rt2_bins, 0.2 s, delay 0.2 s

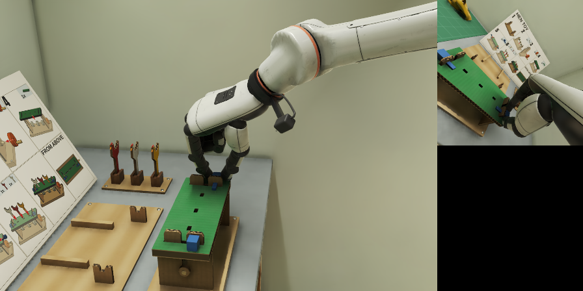R 544 -124 125, 9 -27 -96, 99 13 6, 4, tips 19 48 177, 23 81 179, 9 64 89, -14 61 79, -31 60 72. Base. Camera 301 630 534, 27 -87 -41, -96 -29 -1

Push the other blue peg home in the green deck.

0 128 128 128 128 128 128 234 128 124 128 128 133 128 128 127 129 128 127 130 127 128 130 128 128 128
